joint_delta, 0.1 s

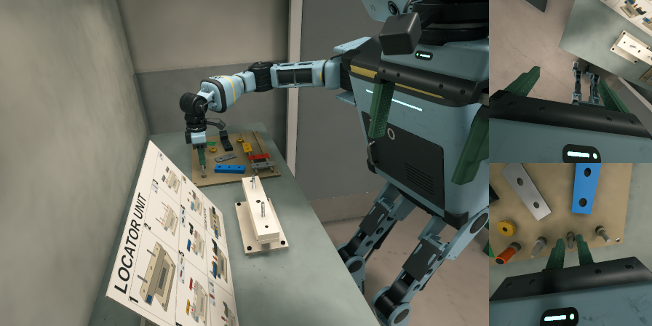R joints 104 53 -86 78 -95 86 -144, 567 -398 897, -1 -1 -100, 19 98 -1, 24. L joints 149 51 -89 97 118 -115 52, 432 292 1239, 0 0 -100, 0 -100 0, 110. Torso joints 433. Base. Camera 721 501 1407, -28 -81 -51, -93 36 -5

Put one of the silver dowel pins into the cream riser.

R500500500500500500500476 B500500500
